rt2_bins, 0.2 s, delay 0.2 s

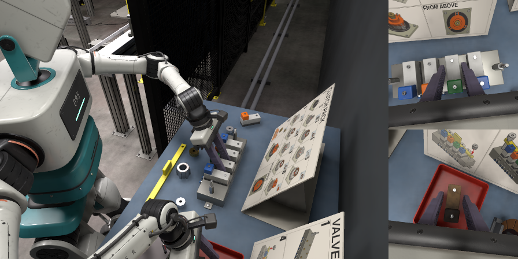R 463 -336 886, 41 -10 -91, -23 -97 0, 46. L 545 -25 921, 37 -20 -91, -47 -88 0, 39. Base. Camera 422 -597 1606, 4 74 -67, 99 -9 -4

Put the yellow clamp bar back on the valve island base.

0 128 128 144 128 128 128 164 128 128 140 128 128 128 166 128 128 128
